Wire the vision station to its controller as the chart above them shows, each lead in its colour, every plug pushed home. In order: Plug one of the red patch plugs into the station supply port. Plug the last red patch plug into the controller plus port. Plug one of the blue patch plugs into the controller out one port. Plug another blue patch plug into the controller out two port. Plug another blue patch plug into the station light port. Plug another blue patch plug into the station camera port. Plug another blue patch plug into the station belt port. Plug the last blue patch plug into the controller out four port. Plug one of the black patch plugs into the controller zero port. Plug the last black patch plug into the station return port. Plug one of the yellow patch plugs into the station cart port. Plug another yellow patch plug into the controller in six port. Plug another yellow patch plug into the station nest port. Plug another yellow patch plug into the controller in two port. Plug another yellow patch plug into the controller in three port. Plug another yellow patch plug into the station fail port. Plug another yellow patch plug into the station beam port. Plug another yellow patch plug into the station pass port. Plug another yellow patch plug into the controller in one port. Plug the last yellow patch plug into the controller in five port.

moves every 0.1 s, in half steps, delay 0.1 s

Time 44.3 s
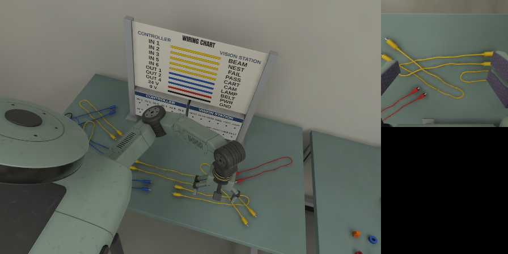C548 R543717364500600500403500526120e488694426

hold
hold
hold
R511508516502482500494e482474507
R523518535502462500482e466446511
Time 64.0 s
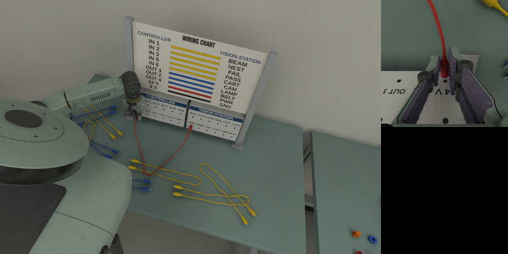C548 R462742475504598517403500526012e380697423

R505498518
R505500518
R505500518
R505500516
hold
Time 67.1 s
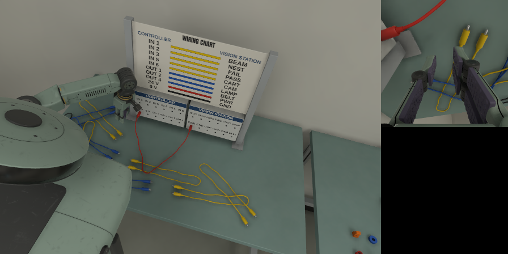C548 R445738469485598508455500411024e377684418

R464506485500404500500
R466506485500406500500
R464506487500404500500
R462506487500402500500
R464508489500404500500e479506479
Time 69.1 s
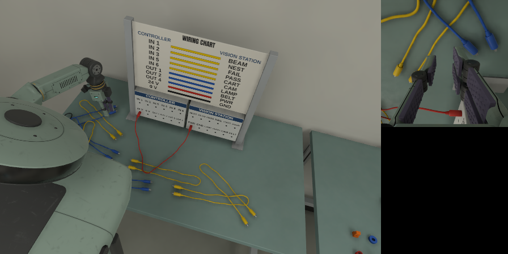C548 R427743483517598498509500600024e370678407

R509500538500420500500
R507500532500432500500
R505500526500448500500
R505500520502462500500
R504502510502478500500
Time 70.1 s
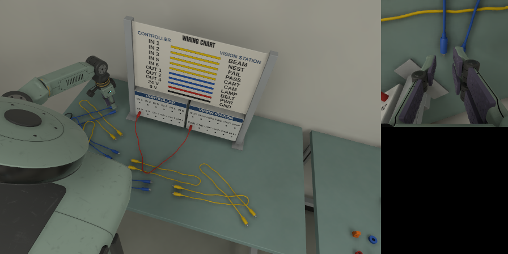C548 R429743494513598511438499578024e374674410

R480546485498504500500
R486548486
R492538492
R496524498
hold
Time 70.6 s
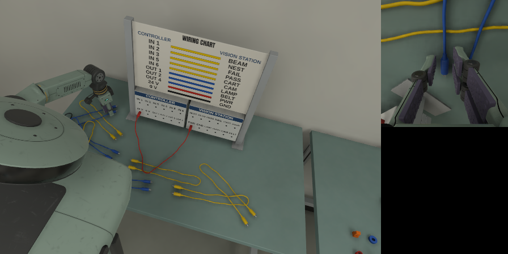C548 R426753491514599510440500580024e371678409

hold
R502502502500502502475
hold
R500502502500500500500
R500502500
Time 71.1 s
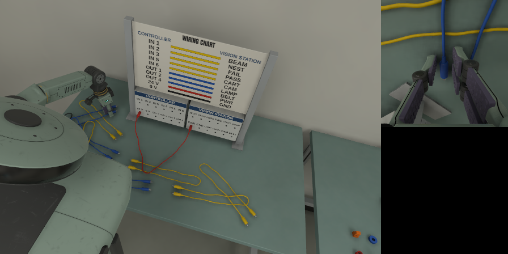C548 R425754491512599510440499580021e371678409

hold
hold
hold
hold
R502484498
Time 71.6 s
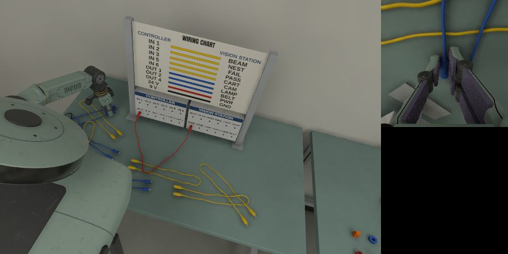C548 R425755491513599510440499580012e371678409

R504456498
R502434500
R500424500
R500442500
R500472502
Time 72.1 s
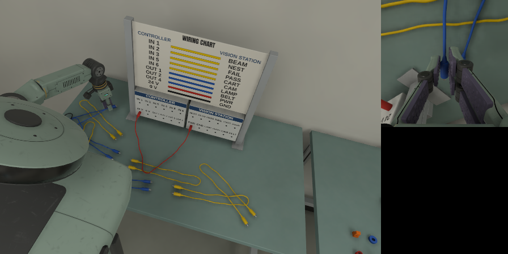C548 R426743491513599510440499580012e372673407

hold
R500502500
hold
hold
hold
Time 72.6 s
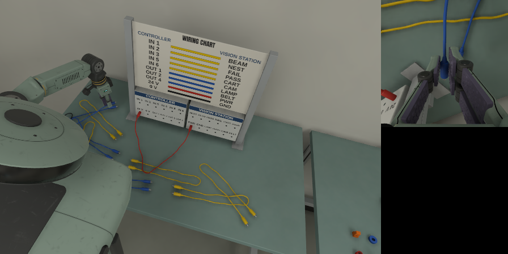C548 R426739491513599510440500580012e373671407

hold
hold
R506474486500504500500e492502492
R513450472500514500500e484512487
R517436467500544500500e486514492
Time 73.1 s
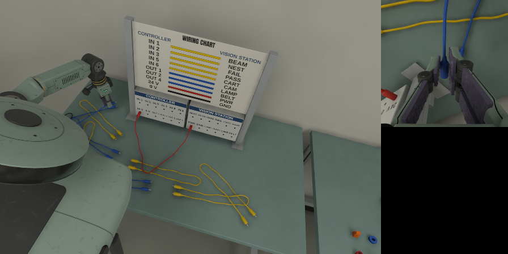C548 R426737490513599510441500581012e372672406

R515442468498576500500
R515446468498592500500
R517450467498596500500
R519454463500594500500
R523460461500596500500
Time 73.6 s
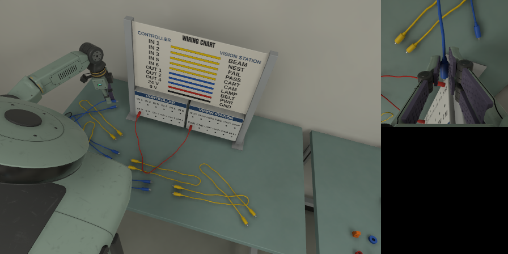C548 R430722481516599500501499600012e371674406

R523468459498596500500
R523476459498594500500
R526482455498596500500e514502514
R526488451500596500500
R526494451500596500500
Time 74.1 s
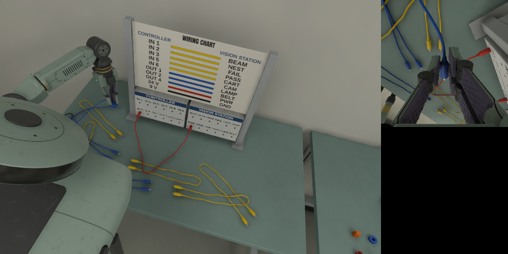C548 R437714470511599488577499564012e374675410

R526500453498594500500e511506516
R527504457498594502500e514492510
R527508457500594500500e514478502
R527512457500596500500
R527512459498596500500e510496508
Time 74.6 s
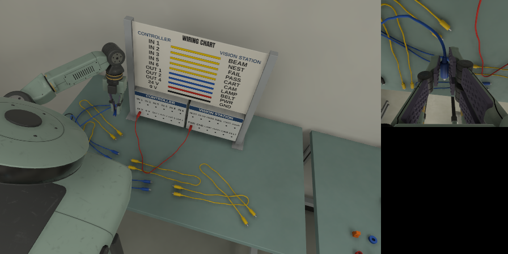C548 R444714458497599484598500482012e377674413

R529514465498594500500e512494508
R531516467498592500500e512502512
R533518467500596500500e512498510
R535522473500592500500e512498510
R537524479500592500500e513514518
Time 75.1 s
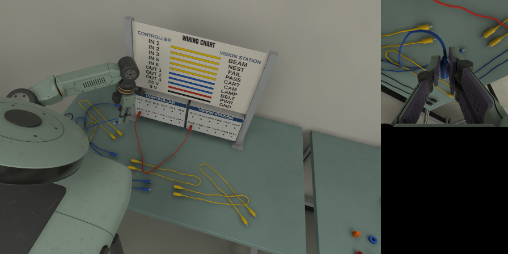C548 R451718448485599492549500413012e380674416

R541528485498596498500e515512519
R540528497498594498500e516502515
R540528505500594500500
R542530513500594500500
R543530519500594500500e515522521
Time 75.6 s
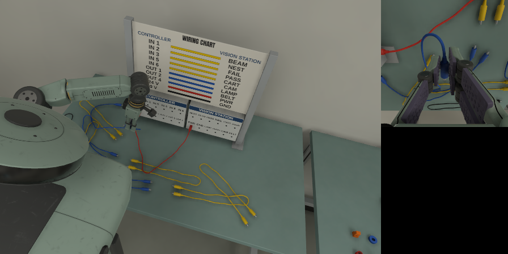C548 R462726445484598506466500406012e384676420

R543532523500596500500e514512514
R541532525500594498500e510522514
R543538531500596498500
R541540537500596498500
R533534545502594500500
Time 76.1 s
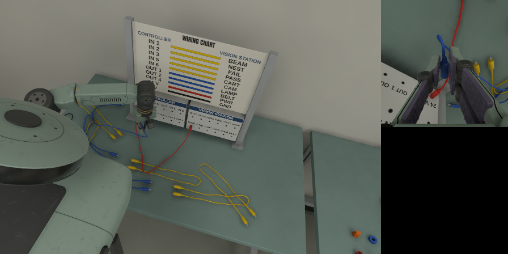C548 R473734451494599515406499465012e388684426

R524528551502588498500
R518522553500560498500
R514516549500526500500
R511508534
R505502520
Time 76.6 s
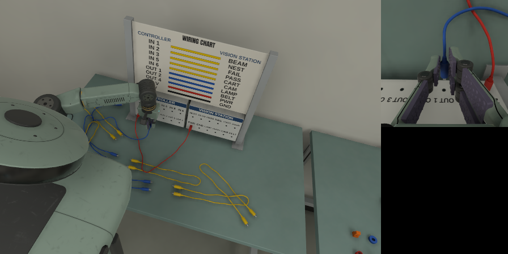C548 R479742464504599516403500525012e391693430

R502500512
R502500510
hold
hold
hold
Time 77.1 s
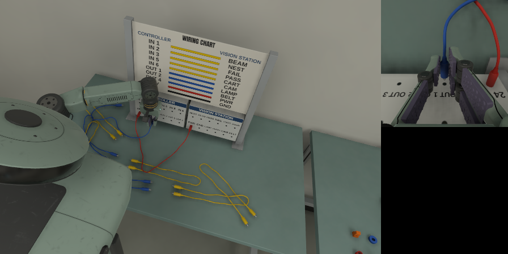C548 R481742468504599516403500525012e392693431

hold
hold
hold
hold
R502498506
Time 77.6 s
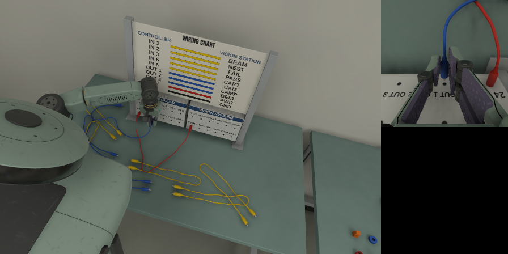C548 R481742468504599516403500525012e392693431

R504496514
R503498516
R503500516
R503500516502502500500
R503500518
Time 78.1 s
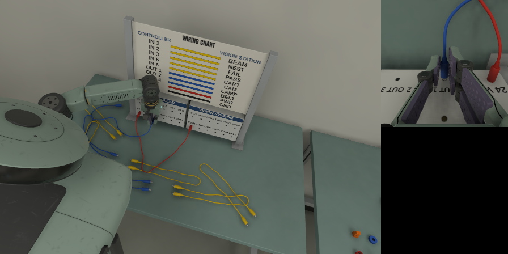C548 R481742470504599516403500525012e394693432

R503500518
R503500516
R502500512
R502498508502498498514
R500500506
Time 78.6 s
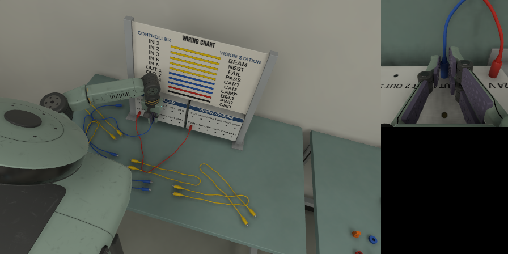C548 R482742472504599516404499526012e395693432

R500500502
R498500500500500500496
hold
hold
hold
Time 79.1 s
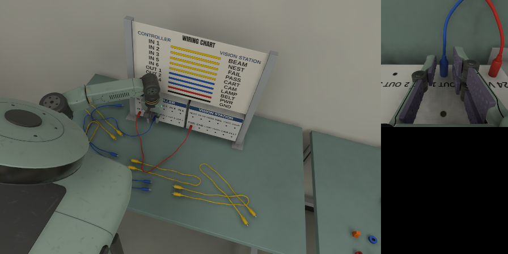C548 R482742473504598517403500525021e395693432

hold
hold
R500500500500500500511
hold
hold
hold
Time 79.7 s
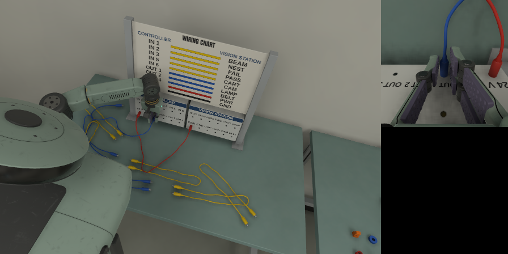C548 R482742473504599517403500526018e395693432

hold
hold
R498488496500498500500
R496470488500496500500
R489464478500474500500
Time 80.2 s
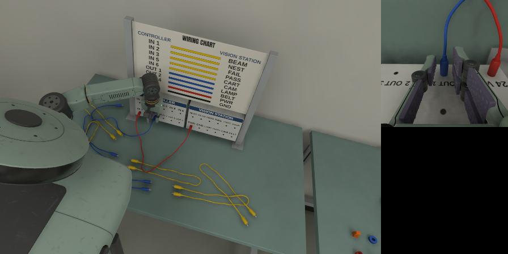C548 R481740472504599517403500525024e395693432

R475476467500440500500
R465492461500418500500
R461502461500408500500
R461506467500408500500
R465506469498408500500e490484490
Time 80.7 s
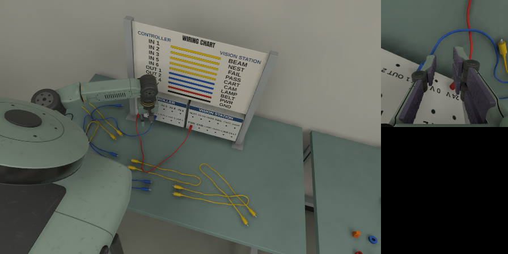C548 R474736463494598517407500464024e391686429

R467506469498408500500e494486492
R469508467498408500500
R469508467500406500500
R469506469500406500500
R469506469498406500500
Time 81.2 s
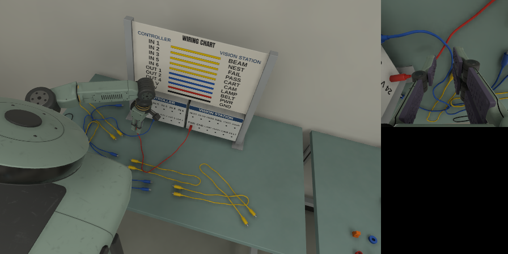C548 R465738455484599506465501406024e389681425

R471506467498408500500
R473506467500408500500
R475504467500406500500
R473502467498408500500
R471502467498406500500
